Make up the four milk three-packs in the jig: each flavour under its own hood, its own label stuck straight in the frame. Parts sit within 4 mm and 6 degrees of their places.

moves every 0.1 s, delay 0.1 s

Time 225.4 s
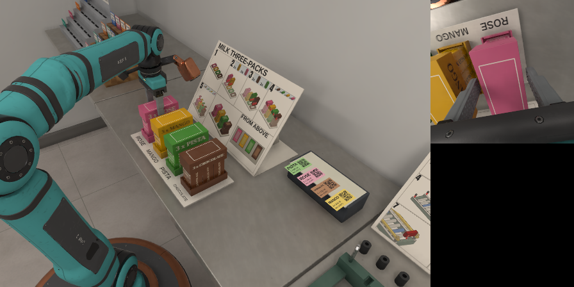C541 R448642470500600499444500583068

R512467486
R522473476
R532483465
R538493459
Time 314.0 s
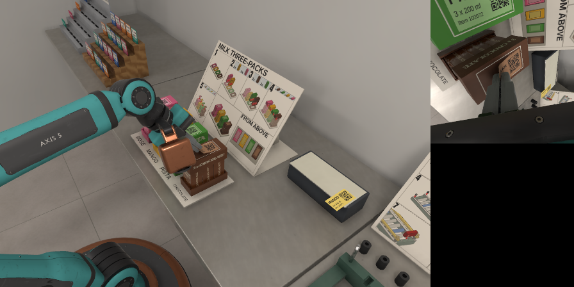C541 R487635410560578515567440544000

hold
hold
hold
R500499500500500500508
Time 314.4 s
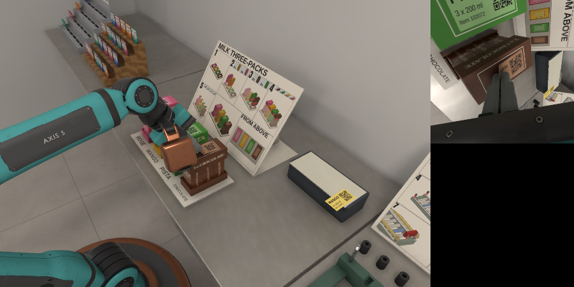C541 R487636410558580514568443546000

hold
hold
hold
R499500501
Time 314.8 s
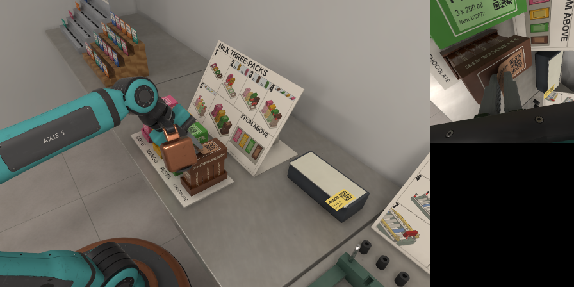C541 R487636410558580514568443545007

R498499500499500501500
R497499498
R496498497498500502500
R494499496499500502500
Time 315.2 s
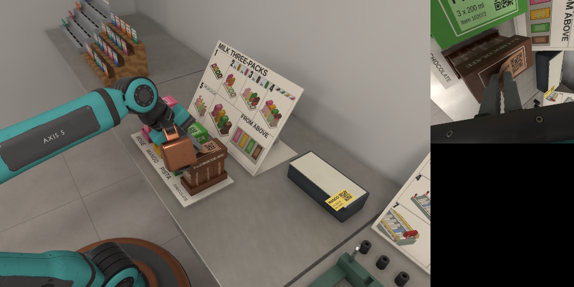C541 R486635410558581513568443546007

R493499496498500502500
R492499495499500502500
R492499495499500502500
R492499495
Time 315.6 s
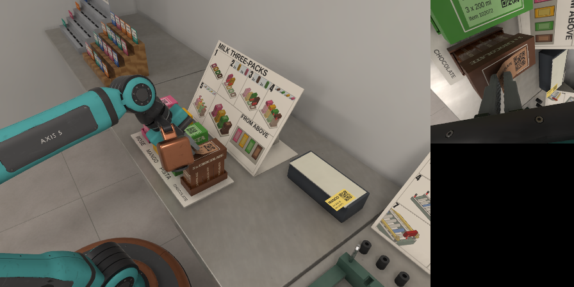C541 R484635408556582512570445547007

R493497496500499502500
R494496496501499502500
R496494497502498502500
R497494498
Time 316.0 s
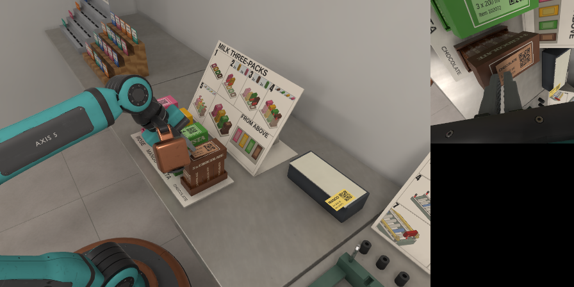C541 R482635407554583513570447547007

R499495500502499501500
hold
R500499501
hold
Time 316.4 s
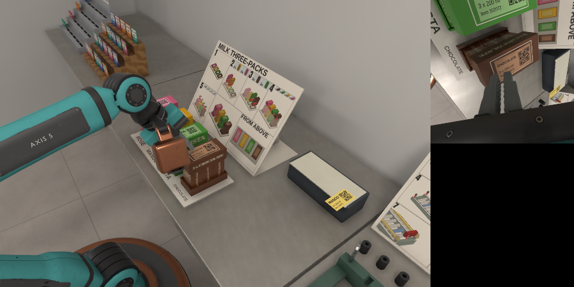C541 R481633406553584515571447547007

hold
R504499503500499501500
R509499506501499501500
R514500510503498502500
R517501512504497502500
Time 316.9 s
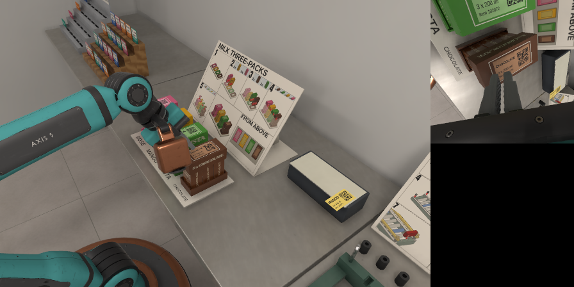C541 R482633407552584516571447547007

R519500513504497503500
R521499514504496503500
R521499514505497503500
R520500513505497502500
